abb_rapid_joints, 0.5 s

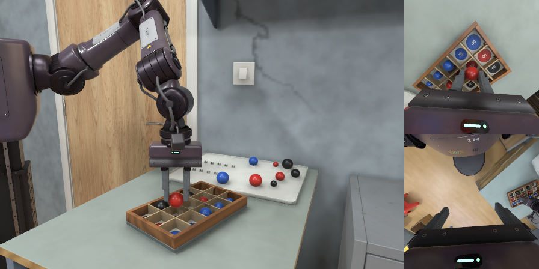R joints 158 11 -119 84 80 115 -42, 307 16 470, 0 0 -100, 0 100 0, 110. L joints -33 132 7 101 -51 28 -77, 460 427 71, 0 0 -100, -40 -92 1, 32. Torso joints 736. Base. Camera 1013 222 336, -88 43 -21, 44 90 1
T_ROB_R: MoveAbsJ [158.0,10.8,-118.9,83.6,80.1,114.7,-42.2], vmax, fine, tool0;
T_ROB_R: g_MoveTo 110.0;
T_ROB_L: MoveAbsJ [-32.8,132.0,7.4,100.5,-51.3,28.2,-77.4], vmax, fine, tool0;
T_ROB_L: g_MoveTo 32.3;
Set_torso [736.2];
Set_base [0.0,0.0,0.0];

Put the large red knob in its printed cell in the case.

T_ROB_L: MoveAbsJ [-35.5,131.6,7.8,100.4,-49.5,26.4,-76.7], vmax, fine, tool0;
T_ROB_L: g_MoveTo 0.0;
Set_base [0.0,-0.1,0.0];
